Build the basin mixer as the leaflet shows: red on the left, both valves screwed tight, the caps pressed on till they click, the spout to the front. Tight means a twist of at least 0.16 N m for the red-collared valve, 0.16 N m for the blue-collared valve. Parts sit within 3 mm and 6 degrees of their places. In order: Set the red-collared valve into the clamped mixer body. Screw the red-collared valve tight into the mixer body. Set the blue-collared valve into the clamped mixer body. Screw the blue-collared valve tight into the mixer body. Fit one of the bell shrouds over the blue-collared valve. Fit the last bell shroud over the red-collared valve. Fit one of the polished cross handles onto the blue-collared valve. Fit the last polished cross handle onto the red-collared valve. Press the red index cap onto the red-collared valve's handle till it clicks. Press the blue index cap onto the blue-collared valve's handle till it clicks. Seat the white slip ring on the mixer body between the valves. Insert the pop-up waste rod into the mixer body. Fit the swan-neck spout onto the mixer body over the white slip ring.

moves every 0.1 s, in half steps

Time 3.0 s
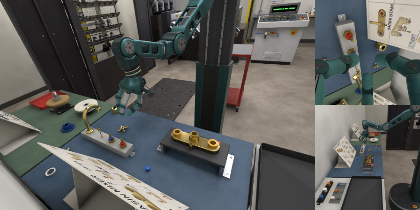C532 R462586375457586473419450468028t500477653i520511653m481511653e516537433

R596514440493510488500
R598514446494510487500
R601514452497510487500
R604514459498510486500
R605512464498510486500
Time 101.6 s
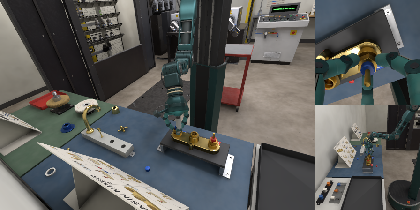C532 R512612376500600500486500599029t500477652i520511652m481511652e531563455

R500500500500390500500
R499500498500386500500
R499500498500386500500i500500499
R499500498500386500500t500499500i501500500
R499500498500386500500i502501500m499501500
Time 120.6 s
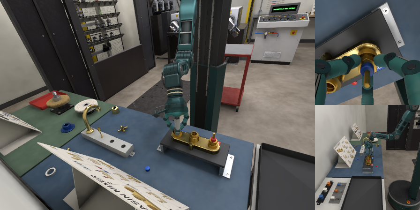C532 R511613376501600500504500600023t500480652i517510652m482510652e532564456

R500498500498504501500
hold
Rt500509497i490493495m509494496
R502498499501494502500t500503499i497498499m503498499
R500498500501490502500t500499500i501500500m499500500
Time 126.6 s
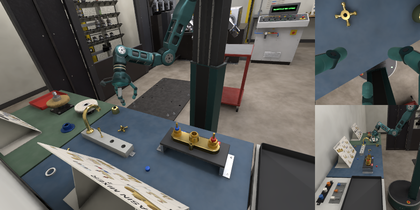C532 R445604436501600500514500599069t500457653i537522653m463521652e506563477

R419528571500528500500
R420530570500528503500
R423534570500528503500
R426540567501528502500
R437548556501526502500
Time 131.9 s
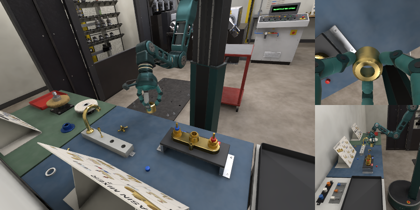C532 R486595399500600500508500600042t500471652i525514652m473515652e523565464

R581482429500486500500
R580482428500486500500
R581484429499486498500
R574488435499488498500
R562494446499490498500
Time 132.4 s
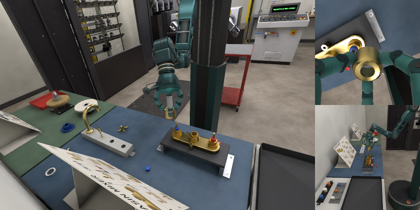C532 R507591380500600500495500600042t500471652i525514652m473515652e528561453

R537508469
R512520490
R500516500
hold
hold
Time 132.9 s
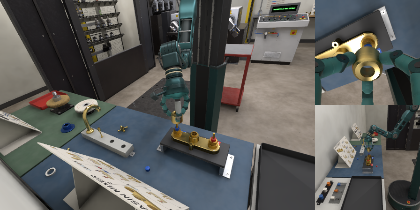C532 R511593376500600500493500600042t500471652i525514652m473515652e530561451

hold
R500508500
R497520500
R498534501
R498544501
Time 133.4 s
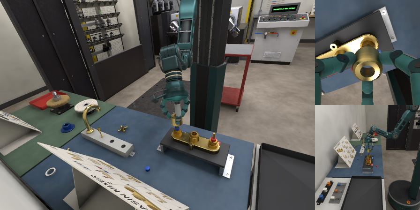C532 R511597376500600500493500600042t500471652i525514652m473515652e530562452

R500550500
R500550500
R500548500
R500546500
R500534500
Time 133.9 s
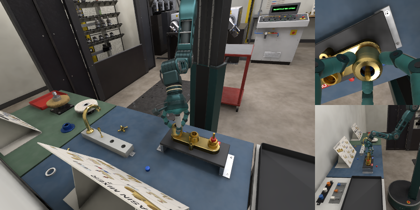C532 R511611376500600500493500600042t500471652i525514652m473515652e531563455

R500520500
R500508500
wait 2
Rt500506498i492496497m509495497
R501500502t500502499i497499499m503498499
R501498502t500499500i501500500m499500500
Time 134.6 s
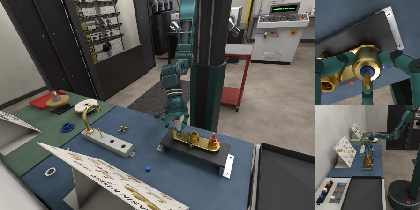C532 R511613376500600500493500600042t500471652i525514652m473515652e531563456

R500496500t500499500m499501500
R500484500t500498500i501501500m498501500
R497468500t500498500i502501500m498501500
R484452506500502500500t500494500i506503500m495503500
R468440514500504500500t500489500i510506500m491505500
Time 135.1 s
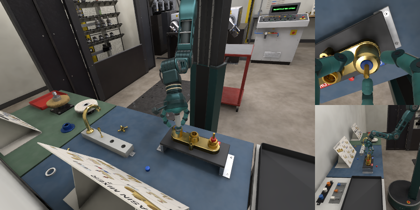C532 R510607376500600500493500600050t500467653i528516653m470517653e530563455

R448440522500506500500t500490500i509505500m493504500
R432446528500506500500
R422454531501506502500
R419460534503506500500
R423468533502506499500
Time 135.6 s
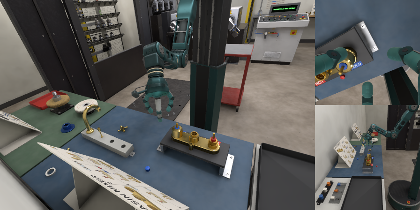C532 R492593384500600500499500600068t500457653i537521653m463521653e522561455

R426474530500506500500
R444486523500506500500
R465494514
R485498507
R496500501501500502500
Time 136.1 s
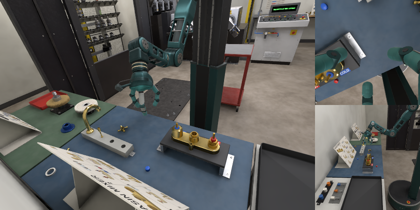C532 R480590389500600499503501600068t500457653i537521653m463521653e516559455

hold
hold
hold
hold
R501500502
hold
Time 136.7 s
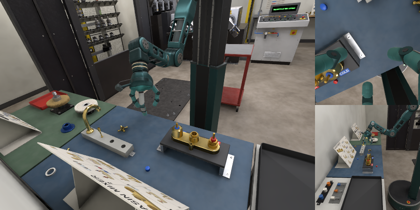C532 R480590389500600500503500600068t500457653i537521653m463521653e516559455

R501500502
hold
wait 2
B503500500
B512500501
B525500502
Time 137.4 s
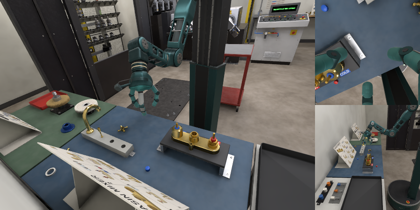C532 R479589388499600499502501600068t500457653i537521653m463521653e515559454

B538500503
B549500503
B556500504
B562500505
B564500505
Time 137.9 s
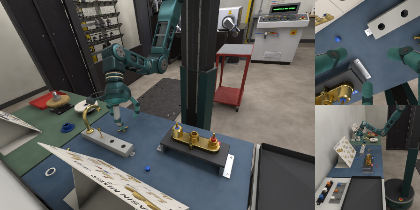C532 R457590368500600500501500600069t500457653i537521653m463521653e495559437

B565500505
B560500505
B554500505
B545500504
B534500504
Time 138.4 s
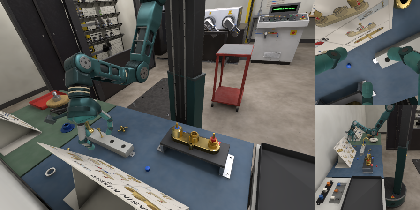C532 R437590347500600500499500600069t500457653i537521653m463521653e473559417

B521500502
hold
hold
hold
hold
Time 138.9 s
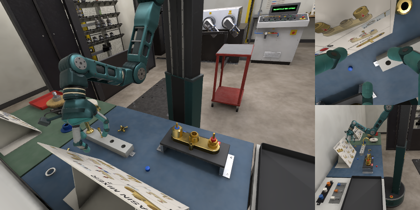C532 R436589346500600500499500600069t500457653i537521653m463521653e469559413

hold
hold
hold
hold
hold
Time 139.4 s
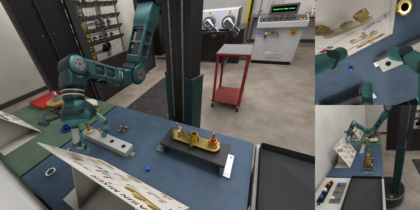C532 R435590346500600500499500600069t500457653i537521653m463521653e469559413

hold
hold
R497494500500506500500
R496486501500512500500
R484476506499522498500
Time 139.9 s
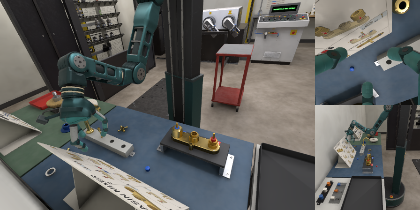C532 R435588346500600500505500600069t500457653i537521653m463521653e469559413

R469472513499530498500
R449478520499536498500
R434488524500536497500
R419504528500534497500
R409522532499530498500
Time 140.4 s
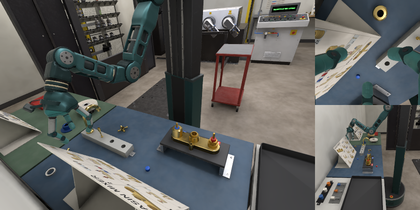C532 R418585352502600499536500593069t500457653i537521653m463521653e463557413

R416546531499520498500
R431570527
R454588517499492498500
R472598510497480500500
R485596504497470500500
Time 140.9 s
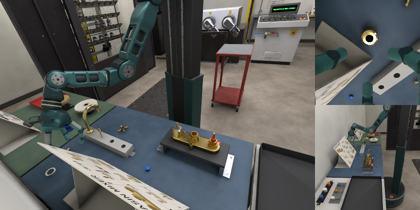C532 R404606357505600498533501594069t500457653i537521653m463521653e457556418

R493586504496464501500
R497568500496464501500
R500554500496470501500
R500538500498482501500
R501530502
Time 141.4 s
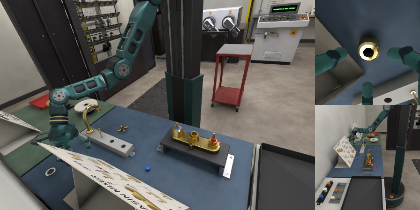C532 R404621358505600497509502600069t500457653i537521653m463521653e453554418

R500516500
hold
hold
hold
R500514500t500503500i497498500m503499500
R502528499t500505500i495497500m504497500
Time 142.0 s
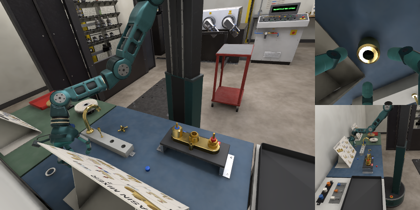C532 R404624357505600497509503600068t500458653i536521653m463521653e453553417

R500540497t500505500
R499544498t500505500i495497500m505497500
R499538498t500505500i495497500m505497500
R500526500t500505500i495497500m505497500
R500514500t500505500i495497500m505497500
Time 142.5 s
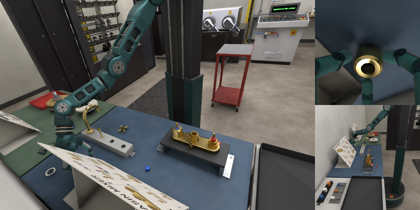C532 R403633357505600497509502600051t500466653i529517653m470517653e449549414

Rt500505500i495497500m505497500
Rt500505500i495497500m505497500
Rt500502500i499500500m502499500
Rt500503499i495497498m505497498
Rt500507497i490494496m509495496
Rt500509497i487493495m512493495
